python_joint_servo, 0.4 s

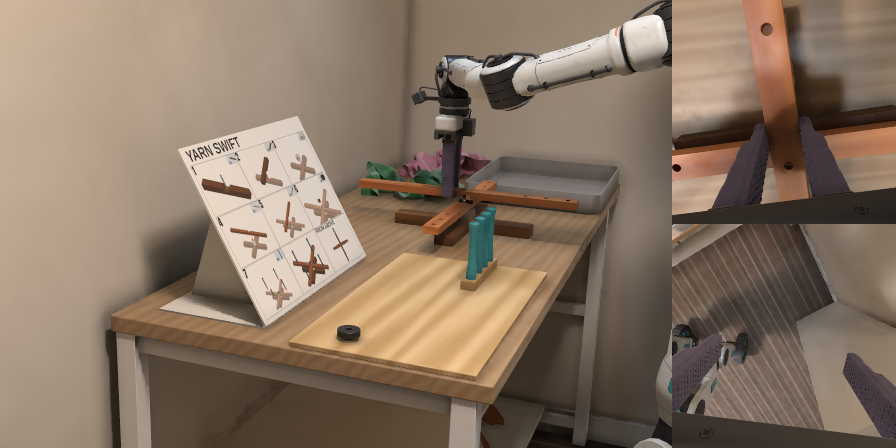R joints -10 121 23 98 122 -95 19, 386 -421 385, 0 0 -100, 0 -100 0, 128. L joints 68 26 -64 55 65 -91 60, 600 260 84, 0 0 -100, 60 -80 0, 32. Torso joints 404. Base. Camera -950 1469 512, 83 -49 -25, -51 -86 2
right.servo_j([-0.182, 2.115, 0.396, 1.718, 2.129, -1.652, 0.330])
right.gripper.move(0.128)
left.servo_j([1.179, 0.461, -1.112, 0.953, 1.130, -1.581, 1.049])
left.gripper.move(0.032)
torso.move(0.404)
base.move(0.000, 0.000, 0.000)

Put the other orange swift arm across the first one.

left.servo_j([1.178, 0.448, -1.116, 0.928, 1.127, -1.578, 1.039])
left.gripper.move(0.021)
